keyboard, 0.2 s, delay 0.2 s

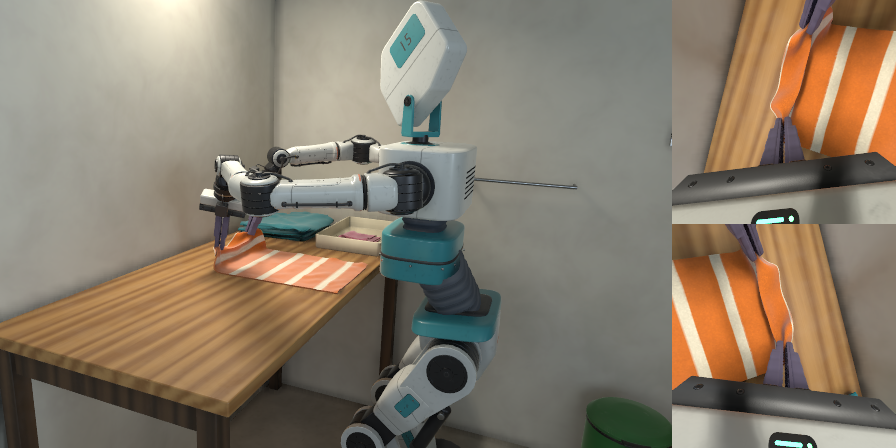R -267 414 1619, -34 94 -9, -68 -17 71, 5. L -330 416 1451, -17 94 29, 99 17 4, 4. Base. Camera 1290, 1 23 97, 100 -4 0

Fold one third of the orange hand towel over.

R> d13 r9 s6 i2 q5 j2 x5 L> d13 r9 s5 e5 j3 x4
